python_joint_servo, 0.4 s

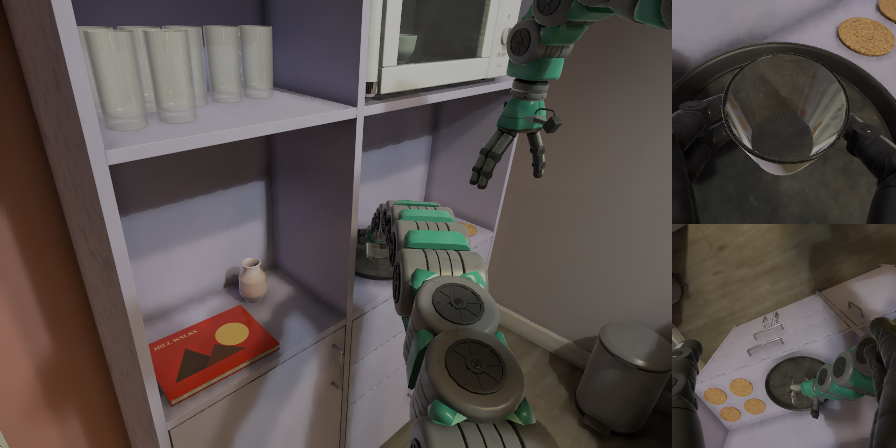R joints 0 6 0 15 0 34 -90, 559 -214 411, 0 0 -100, 0 100 0, 126, tips 0 -75 146, 12 74 147, -12 74 147. L joints -21 25 -1 10 -2 3 93, 959 -165 69, 75 -31 -59, -38 -92 0, 82, tips 0 51 146, 12 -48 147, -12 -48 147. Camera -33 407 695, 82 -35 -46, -38 -92 3
right.servo_j([0.005, 0.103, -0.003, 0.269, 0.005, 0.586, -1.573])
right.gripper.move(0.126)
right.move_thumb(0.000, -0.075, 0.146)
right.move_index(0.012, 0.074, 0.147)
right.move_middle(-0.012, 0.074, 0.147)
left.servo_j([-0.361, 0.442, -0.025, 0.177, -0.028, 0.054, 1.619])
left.gripper.move(0.082)
left.move_thumb(0.000, 0.051, 0.146)
left.move_index(0.012, -0.048, 0.147)
left.move_middle(-0.012, -0.048, 0.147)

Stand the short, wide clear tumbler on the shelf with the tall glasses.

left.gripper.move(0.058)
left.move_thumb(0.000, 0.036, 0.145)
left.move_index(0.012, -0.034, 0.146)
left.move_middle(-0.012, -0.034, 0.146)
